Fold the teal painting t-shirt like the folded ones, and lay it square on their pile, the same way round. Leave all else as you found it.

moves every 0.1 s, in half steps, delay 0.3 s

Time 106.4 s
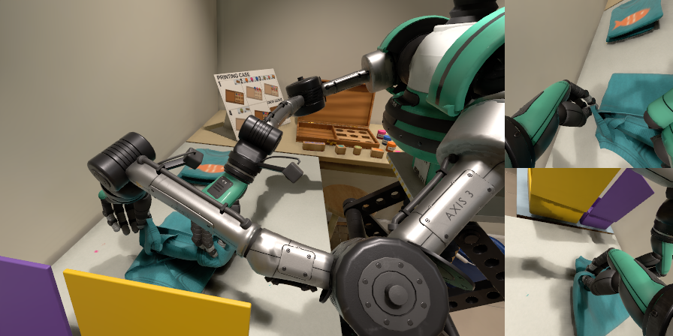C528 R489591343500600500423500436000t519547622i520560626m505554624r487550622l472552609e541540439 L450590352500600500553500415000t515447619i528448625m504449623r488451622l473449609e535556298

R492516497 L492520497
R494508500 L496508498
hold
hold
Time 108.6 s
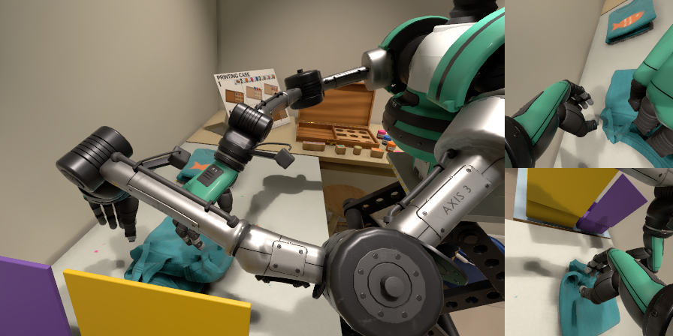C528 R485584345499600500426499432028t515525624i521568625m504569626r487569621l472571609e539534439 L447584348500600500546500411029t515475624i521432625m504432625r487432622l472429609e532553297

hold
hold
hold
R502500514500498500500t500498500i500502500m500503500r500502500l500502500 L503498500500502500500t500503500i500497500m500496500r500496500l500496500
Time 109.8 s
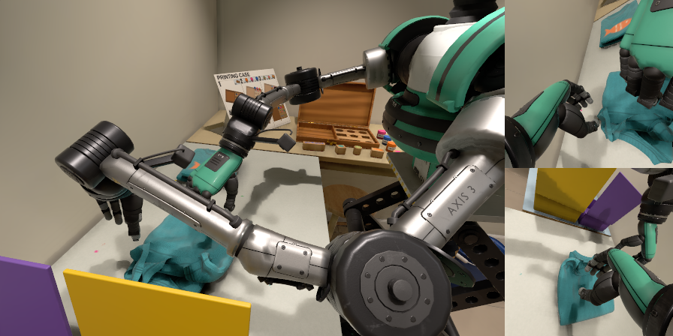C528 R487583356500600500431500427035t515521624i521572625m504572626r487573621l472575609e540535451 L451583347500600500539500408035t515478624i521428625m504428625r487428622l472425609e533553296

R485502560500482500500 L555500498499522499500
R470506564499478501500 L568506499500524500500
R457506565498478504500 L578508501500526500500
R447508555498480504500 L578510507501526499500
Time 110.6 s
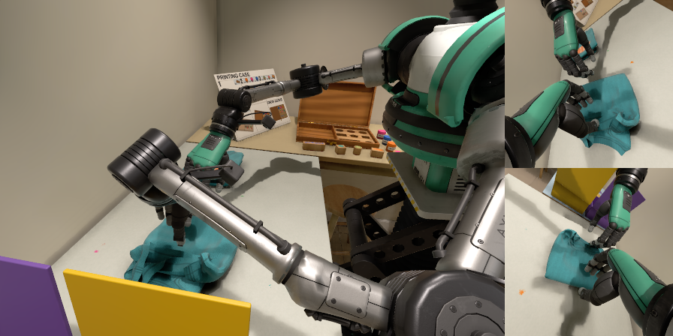C528 R480585381497600499453498412036t515521624i521572625m504572626r487573621l472575609e546535467 L474584347499600500509500400035t515478624i521428625m504428625r487428622l472425609e544555285

R459514503498490504500 L546516564499518499500
R467516500498494504500 L536516562499516499500
R477516496499496501500 L527516552500512500500
R485512495499496501500 L518516540500510500500
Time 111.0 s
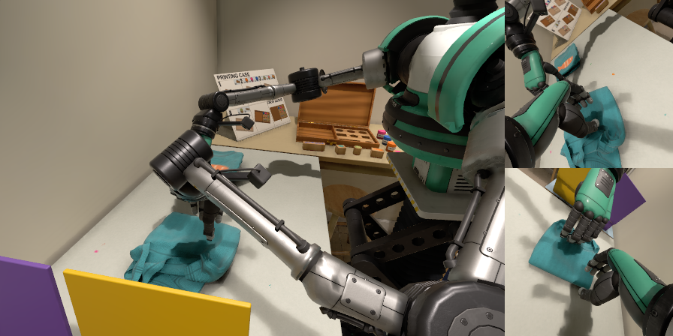C528 R469588385494600497464495407036t515521624i521572625m504572626r487573621l472575609e544537461 L487588356500600499492499400035t515478624i521428625m504428625r487428622l472425609e547557285

R490512495499496501500 L512514530500508500500
R494512497499498501500 L506512524500506500500
R499510496 L505512520500504500500
R497508497499500501500 L504510516
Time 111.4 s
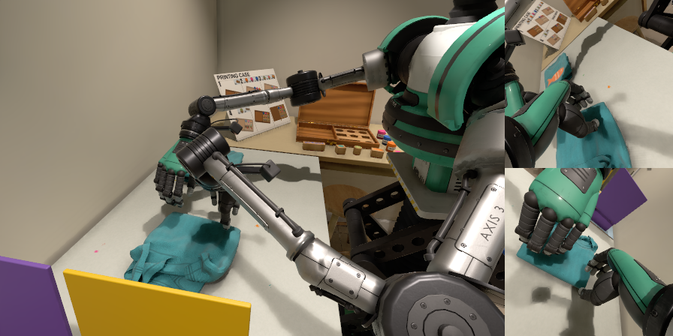C528 R463591384493600495468493406036t515521624i521572625m504572626r487573621l472575609e542538455 L493591367500600498481498402035t515478624i521428625m504428625r487428622l472425609e545560290

R499506499 L502508511501502501500
L501504507
R501502499
hold
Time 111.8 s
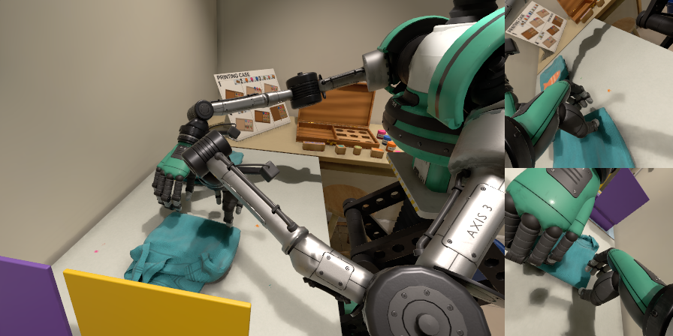C528 R462594383493600494469492405036t515521624i521572625m504572626r487573621l472575609e542539452 L494594372500600498478498402035t515478624i521428625m504428625r487428622l472425609e544562293

hold
R500506500 L501506499
R499512501 L500514500
R499522501 L500522503
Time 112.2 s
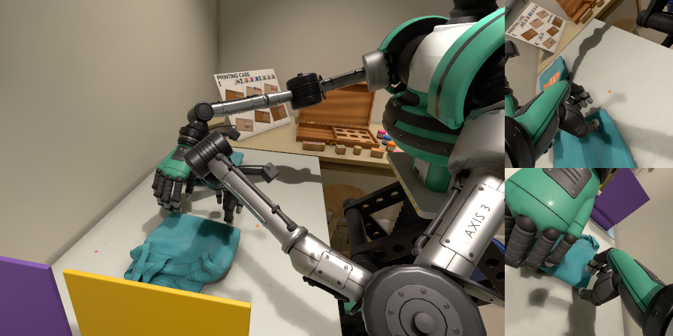C528 R462595383493600494469492405036t515521624i521572625m504572626r487573621l472575609e542539452 L494595373499600499478498403035t515478624i521428625m504428625r487428622l472425609e544562294

R497528503 L501528504499500499500
R496530504499500501500 L501532504
R494528503 L501528504
R496524501 L501522501
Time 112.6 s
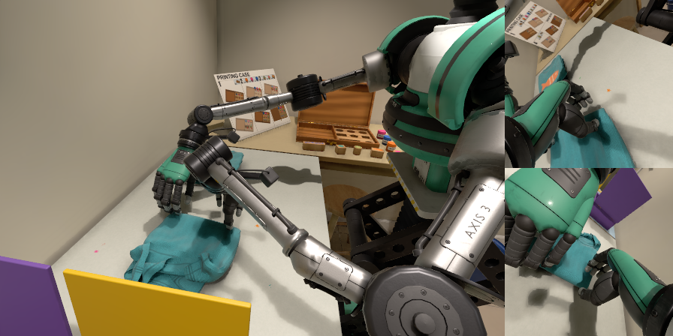C528 R462597383493600494469492405036t515521624i521572625m504572626r487573621l472575609e542540451 L494598373499600499478498403035t515478624i521428625m504428625r487428622l472425609e545563294

R499516501 L501516501
R500510503 L501510501
hold
Lt500500501
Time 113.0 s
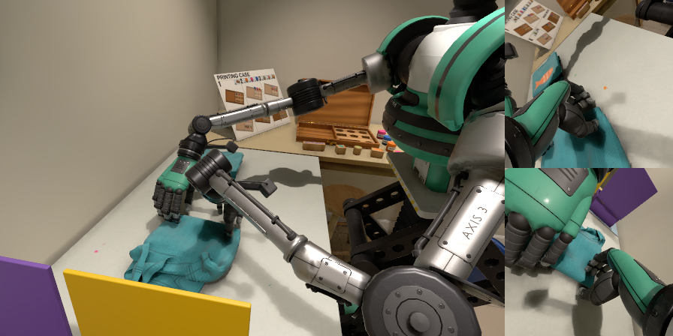C528 R461604384492599493469491405036t515521624i521572625m504572626r487573621l472575609e543543448 L495604374500600498478498403035t515478624i521428625m504428625r487428622l472425609e546564295

hold
R500502500
R500504500
Rm499501499 L501504499
R500504500 L500506500
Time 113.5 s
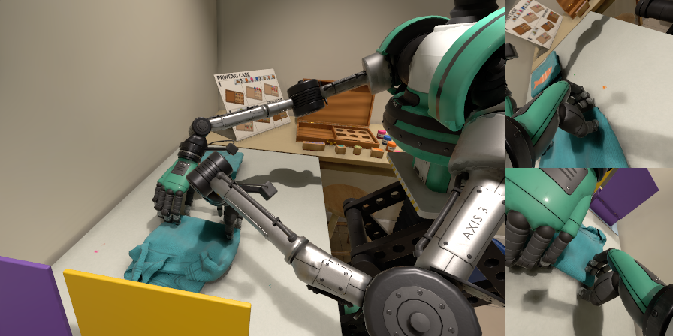C528 R461605384492599493469491405036t515521624i521572625m504572625r487573621l472575609e543543447 L495605374500600498478498403036t514479625i521428625m504428625r487428622l472425609e546564295

R500506500 Lt501500500
hold
Rm500500501 Lt501500500
hold
Lt502500500
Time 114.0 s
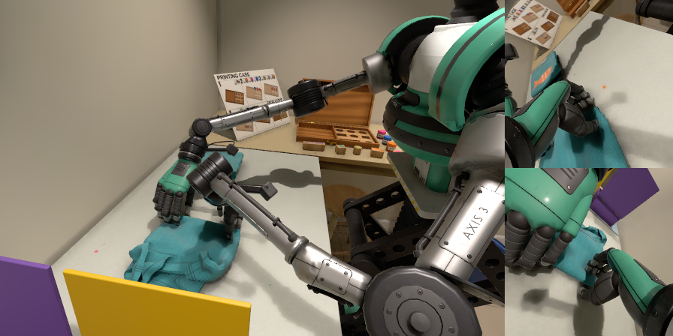C528 R461605384492599493469491405036t515521624i521572625m503573624r487573621l472575609e543543447 L495605374499600498478498403036t514479625i521428625m504428625r487428622l472425609e546564296

hold
hold
Rm501500501
R499506501497500500500 L501506499497500500500
R500506503490500501500i500500501 L500506500490500501500
R500506503489500502500 L500504500489500502500
R499506501494500503500 L500504500
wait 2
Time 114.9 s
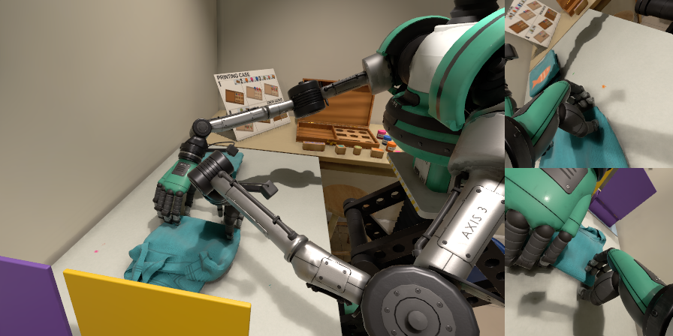C528 R461605384491599489469487406036t515521624i521572625m504572625r487573621l472575609e544544448 L495605374499600494477494403035t515478624i521428625m504428625r487428622l472425609e545564296

Ri500500499m499500500 Lt501501500
R499506499t500505500i500496499m499496500r500495500l500496500 L500504497499500499500t500496500i500504500m500504500r500504500l500504500
R497504494t500508499i500493499m500497499r500492500l500492500 L499504493
R497504491t501520495i499487497m500495498 L497502491t501497500i500501500m501500500r500505500l500505500
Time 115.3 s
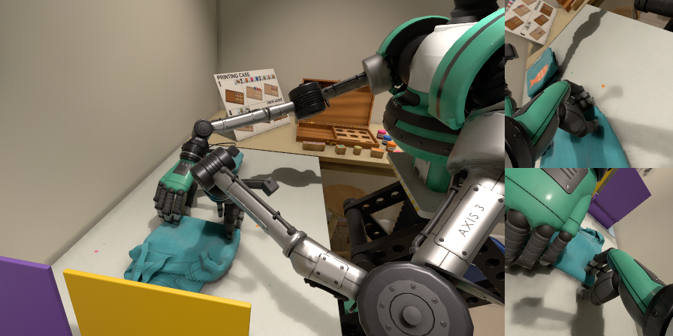C528 R461605384490599486469484406036t515521624i521572626m504572626r487573621l472575609e544545449 L495605374498600492478491403035t515478624i521428625m504428625r487428622l472425609e545564296

Rt503530489i499482495m500492497r500495500l500495500 Lt502487497i500506499m500502499r500504500l500505500
Rt502520493i499487497m500494499r500496500l500496500 Lt501499500i500501500m500501500r500502500l500502500
Rt500503500i500495500r500496500l500496500 Lt501493499i500504500m500503500r500503500l500503500
Rt499492503i500498500m500500501r500496500l500496500 Lt501488497i499507499m500504500r500503500l500503500
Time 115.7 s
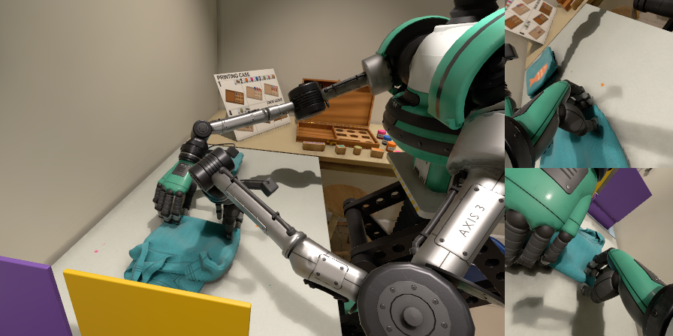C528 R461605383490599486470484406015t516535622i521563624m504567624r487565621l472567609e544545447 L494605373498600491478491403028t515474624i521431625m504430625r487433622l472430609e545564296

Rt499492503i501499500m500500501r500496500l500496500 Lt501489497i499507498r500503500
Ri500499500 Lt501490497i500506498m500504499r500503500l500503500
R499504496t500502500i500497500m500498501 L499504496t502485494i500509497m500506498r500503500l500503500
R499504493t500505499i500496499m500498500r500499500l500499500 L499504493t502484494
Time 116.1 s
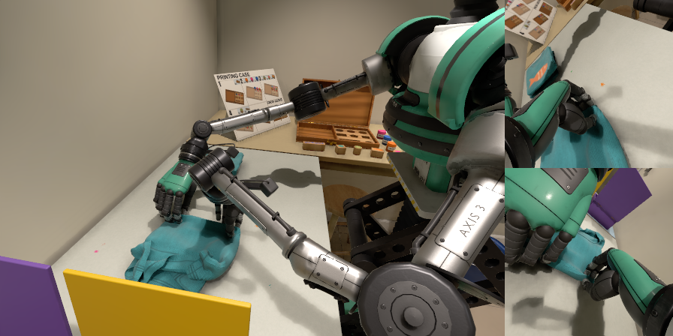C528 R461605383490599486470484406008t516538621i520560624m504563624r487560621l472562609e544545447 L494605373498600491478491403013t515465622i521438624m504435625r487436622l472434609e545564296

Rr500499500l500499500 L499502493t502487495m500504499r500502500
Rt500502500i500499500r500498500l500498500 Lt502490497i500507498r500502500l501502500
R499504499t499499501i500500501 Lt501493498i500507499m500503500r500503500
Rt499497501i500501501m500501501 Lt501497499i500505499m500502500l500502500
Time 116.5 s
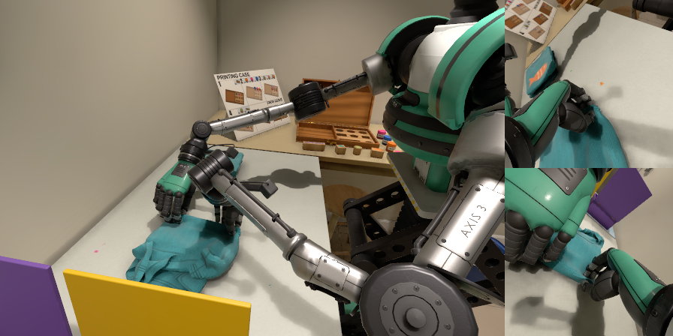C528 R460605382490599486469484406007t516537622i521557624m504561624r487558621l473560609e544545447 L494606372498600491477491403004t515458620i521440624m504438623r487439622l472437609e545564295

Rr500499500l500499500 Lt500500501i500504499r500503499l500502500
Rm500500501 Lt500502501i500503499m500501500r500503499l500502500
Rt499499501 Lt500503501i500501500
Rt499499501 Lt500504501
Rr500499500l500499500 Lt500504502i500500501m500500501
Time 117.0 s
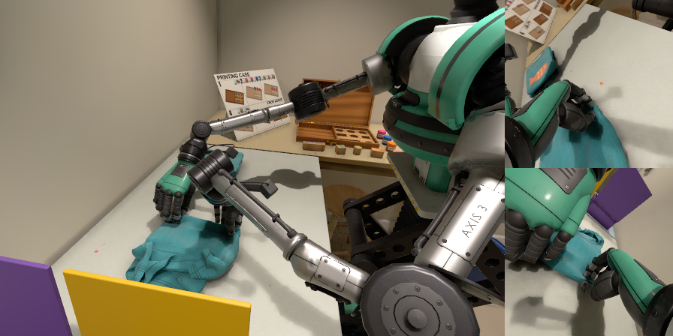C528 R460605382490599486469484406010t516534623i521557624m504561624r487556621l473558609e544545446 L494606372498600491477491403005t515460622i521440624m504439624r487441622l472440609e545564295

Lt500504502
Ri500501501r500499500l500499500
Rr500499500 Lm500501500r500502500l500502500
R500504497t500504499i500499500m500499500l500499500 Lt501500500i500503499m500502499
R497506494t501508498i500497500m500498500 L499506493t501495499i500505499m500503499r500502500
R497506491t501511497i500496499m500497500r500499500 L497506491t501493498i500505498m500503499
Rt500509497l500499500 L499504493i499505498
Rt499505498r500499500 Lt501496499r500502499
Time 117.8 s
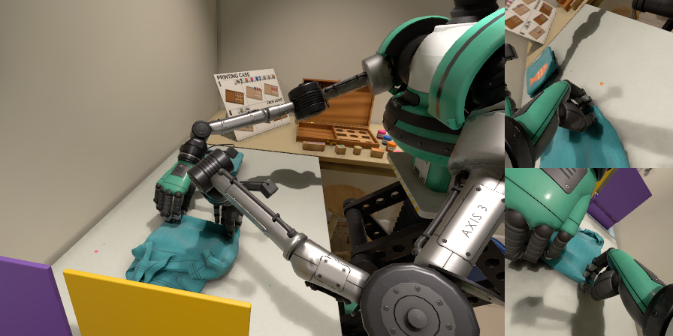C528 R460605382490599486469484406010t515533624i521556625m504560624r487554621l473556609e544545446 L494605372498600491477491403008t515462623i521440625m504440625r487443622l472443609e545564295

Rt499502499i500499500r500499500l500499500 Li500504499
Rt499501500m500500501 Lt501497499i500504499
Rt499501500i500500501
Rt500507498i500498499m500499499 L499504496t502491497i499507498m501504499
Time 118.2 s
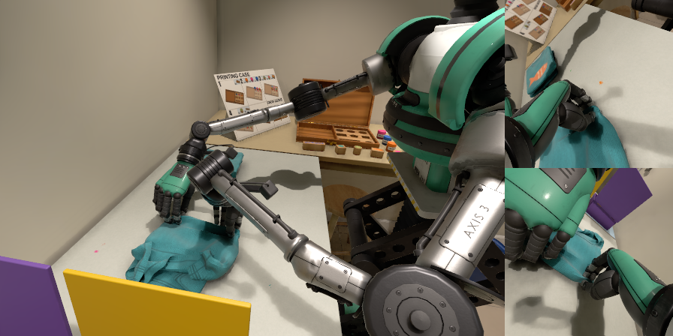C528 R460605381490599486469484406004t516537623i521555624m504558624r487553621l473555609e543545445 L494605371498600491477491403005t515461623i521441625m504441625r487444622l472443609e545563295

R499506496t501520493i500491497m500496498r500499500l500499500 L496506493t503480491i499513495m501507497
R497506494t503531486i499485493m500492497 L497506491t505471485i499518492m501509496
R499504496t503532484i499483492m500492496 Ll500501500
Rm501492497r500499500l500499500 Lm500509496
R499506499t504531484i500482492m501492497 Li500519492r501502500
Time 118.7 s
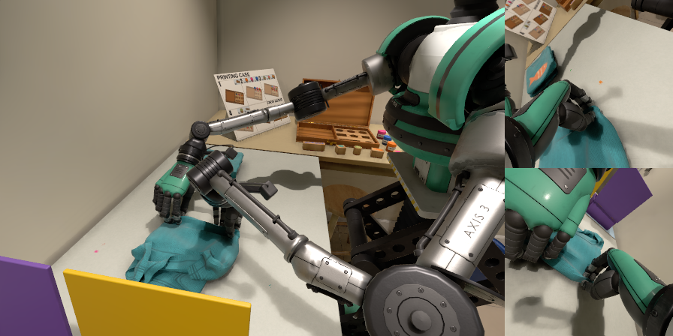C528 R460605381490599486469484406002t517538623i521554625m504557624r487552621l473554609e543545445 L494606370498600491477491403003t515459622i520441625m504442625r487444622l472443609e545563295

Rt504531484i502481492r500499500l500499500 Ll500501500
Rt503532484r500499500l500499500 Lt505472485m501510496r501503500
Ri497481491m500491496r500498500l500498500
Ri503480491
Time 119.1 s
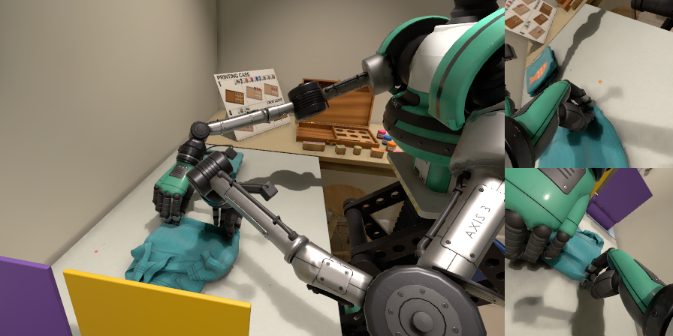C528 R460605380490599486469484406001t518539623i524554625m504555624r487551621l473553609e543545444 L494606370498600491477491403002t515459622i521441625m504442625r487444622l472444609e545563294

Ri503479491
Rt504532483
hold
Ll500501500
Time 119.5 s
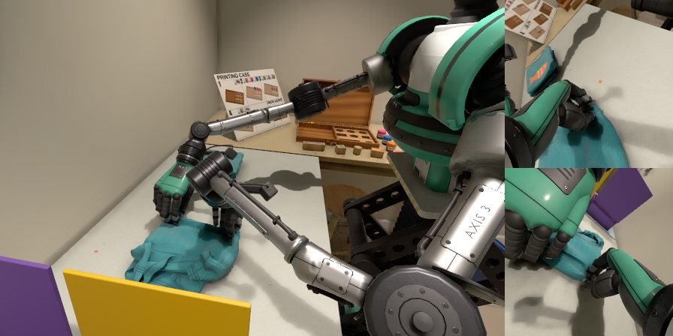C528 R460605380490599486469484406000t516540623i519555625m503555624r487549621l473551610e543545444 L494606370498600491477491403002t516459622i522441625m504442625r488445622l472445609e545563294

Rm501491496
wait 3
Ri499479491
hold
Rt503533483r500499500l500499500
Ri496479490m501491496
hold
Ri496478490m501491496
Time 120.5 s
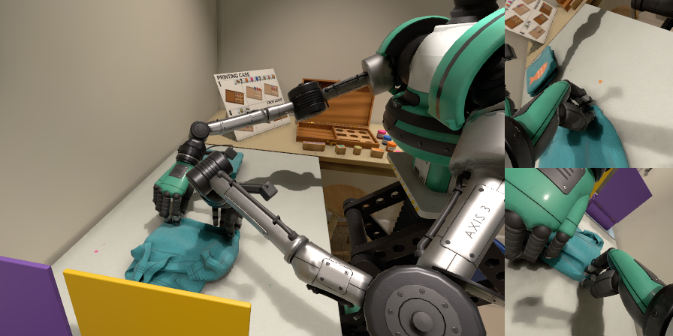C528 R460605380490599486469484406000t518540623i523555626m503554625r487549621l473551609e543544444 L494606370498600491477491403002t516459622i522441625m504442625r488445622l472446609e545563294

Rr500499500l499499500
hold
Rt503533483
Ri499477490
Rt503533482m501491496
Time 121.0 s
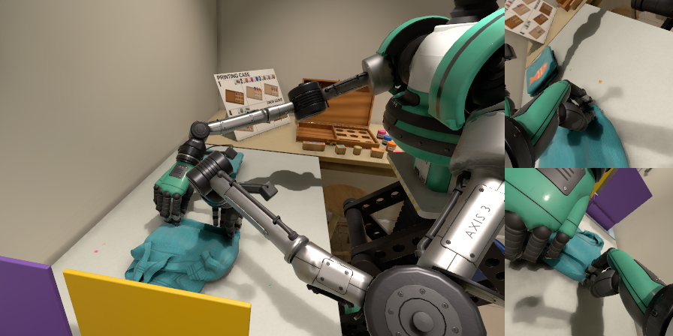C528 R460605380490599486470484406000t517540623i520555626m503553624r487548622l472550610e543544444 L494606370498600491477491403002t516459622i522441625m504442625r488445622l472446609e545563294

hold
R500508500t502534482
hold
R500506500 L499502496
R500498500i497477489 L499496496501500499500
R500488497503500500500 L499484496
R500474497504500499500 L499470496501498499500t504471485
R500462494504500499500 L500460497504498499500r500502499
R500456494503500500500 L500454497i498520492
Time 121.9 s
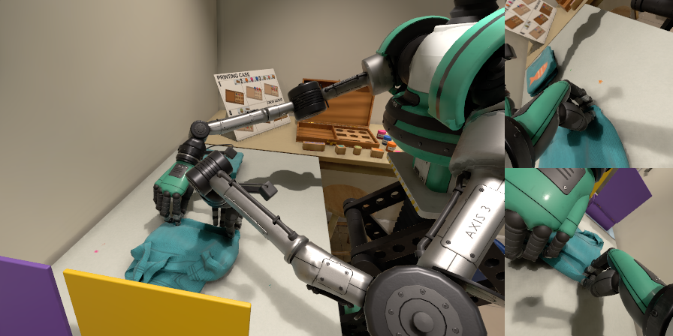C528 R460604380490599486469484406000t518540624i522555626m503553625r487547621l472549610e543544444 L494605370498600492477492403002t516459622i522441625m504442625r488445622l472446609e545563294

R502454496504500502500 L500454497504500499500m500511496r500503499
R499454496506500500500 L500456497504498499500
R500460494 L500462497t503470484m500511495l500501500
R499468496503500500500 L499470496501500499500m501511495
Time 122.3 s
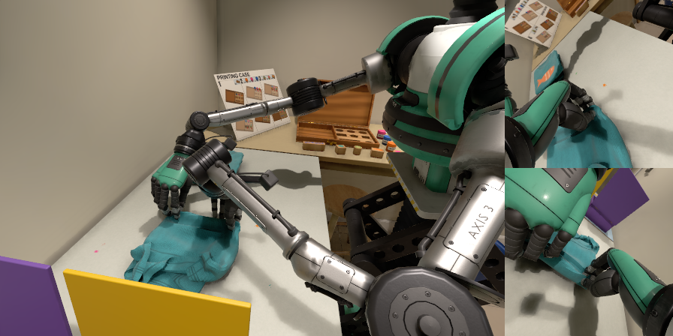C528 R460598379490599489469487406000t518540624i522555626m503552625r487547621l472549610e542542447 L494597369499600494478494403002t516458622i523441625m504442625r488446622l472446609e545561293

R500480500 L499478499501500499500
R500490500 L500488500
hold
hold
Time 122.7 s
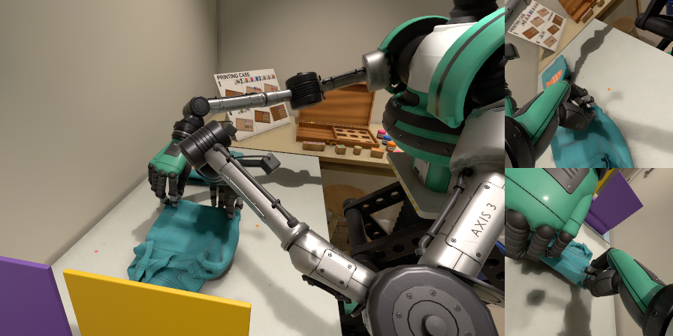C528 R460589379490599492469489405000t518540624i522555626m503552625r487547621l472549610e541538448 L494589368500600496479496402001t517459623i526442625m504442626r487447622l472446609e543560292

L500500500
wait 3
R501506501 L501508501
R501512504 L501516504
R501520507499500499500 L503526506
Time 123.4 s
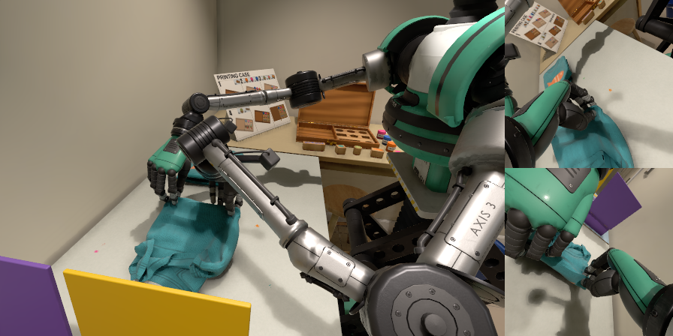C528 R459588379490599492469490405000t518540624i522555626m503552625r487547621l472549610e540537448 L493588368500600496479497402002t517459623i526442625m505442626r487447622l472447609e543559292

R501526507 L503532506
R501534507 L504538507499500501500
R503536509499500499500 L505540509
R503534509 L505538509
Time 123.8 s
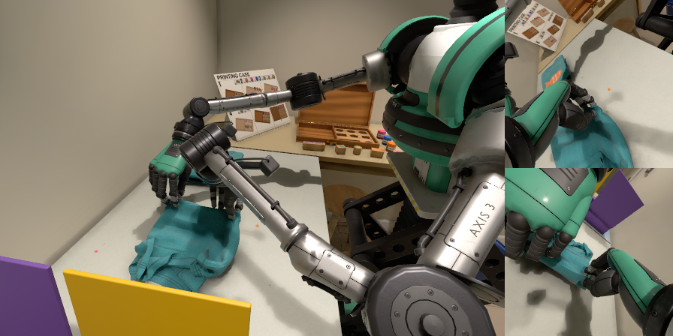C528 R460591380491599492469489405000t518540624i522555626m503552624r487547621l472549610e541539448 L494592369500600497479497402002t518459623i526442625m505442626r487447622l472447609e544560292

R504530507 L504534507
R504524507499500501500 L503526506
R503518506e503504506 L501518504499500501500
L501510501
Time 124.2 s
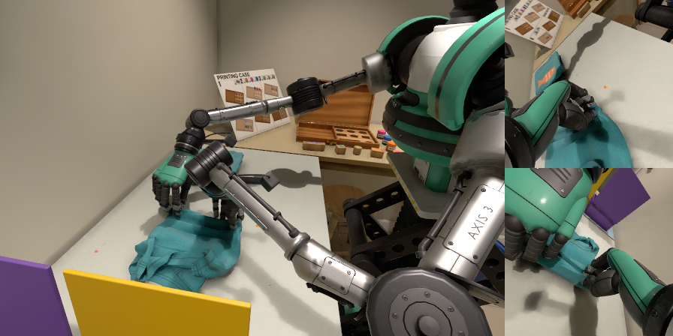C528 R460599381492599491469489406000t518540624i522555626m503552624r487547621l472549610e542542447 L495600371499600496479496402002t518459623i526442625m505442626r487447622l472447609e545562293

R500502503
hold
L500500500
hold
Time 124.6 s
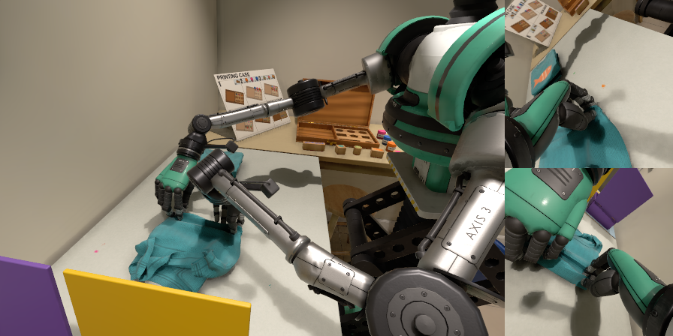C528 R461602382491599490469488406000t518540624i522555626m503552624r487547621l472549610e543543448 L495604372499600495479495402002t517459623i526442625m505442626r487447622l472447609e546564294

hold
R500500500499500499500t502529485i497481491m501495497r500502501l499502500
R499498501t499508496i498498498m501507500r499514502l497511502
R499492501t497483501i499518500m501519501r498526502l498523501
R500486500t497473502i498521500m500522501r499525500l500524500
R503480500t498472501i498519499m500518500r501514499
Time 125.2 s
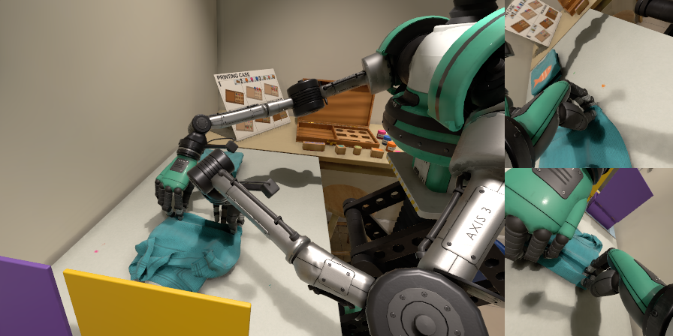C528 R461602382491599490469488406000t518541624i524554626m503552625r487548622l472550609e543543448 L495604372499600495479495402002t517459623i526442625m505442626r487447622l472447609e546564294

R503480500t500486500i498511499r502508498l501509499 Lr500502500
R500488500t500496500i499505500m500504500l502506499
hold
Rt500501500r500501500
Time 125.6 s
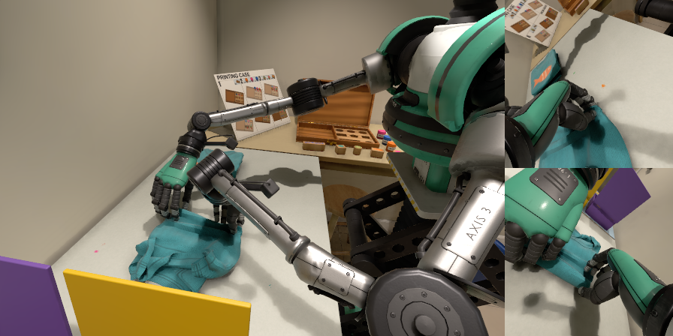C528 R461599382492599490469488406041t515519625i522574626m504575625r486575623l471575610e543542449 L495604372499600495479495402002t518459623i526442625m505442626r487447622l472447609e546564294

R500498500
hold
hold
R501508501
